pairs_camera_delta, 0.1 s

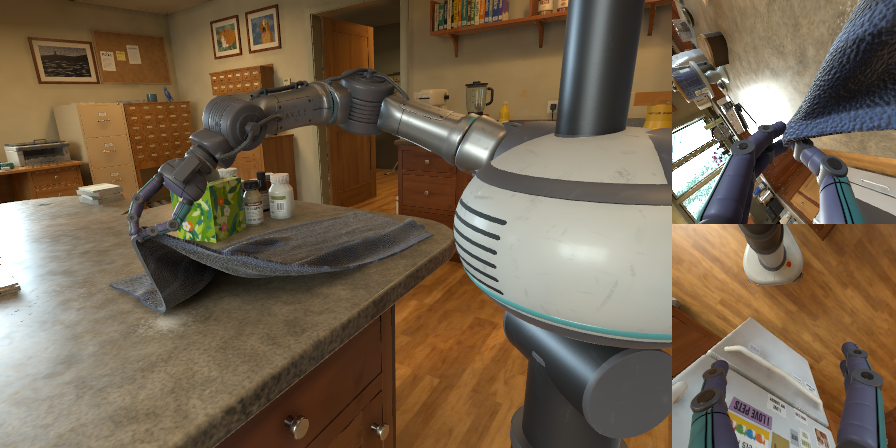R 502 -57 454, 5 96 28, -13 -28 95, 83, tips 0 -50 96, 8 49 97, -8 49 97. L -227 5 470, -58 77 -25, 76 63 18, 0, tips 0 7 98, 8 -4 99, -8 -1 97. Camera 1197, -5 -96 -28

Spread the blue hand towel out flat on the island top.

R: position x=+0 y=+0 z=+0 | L: position x=+34 y=+12 z=-21 rotation rx=-1.0 ry=+0.0 rz=-7.0 grip=+1 thumb thumb_x=+0 thumb_y=-24 thumb_z=-16 index index_x=+0 index_y=+21 index_z=-13 middle middle_x=+0 middle_y=+15 middle_z=-10
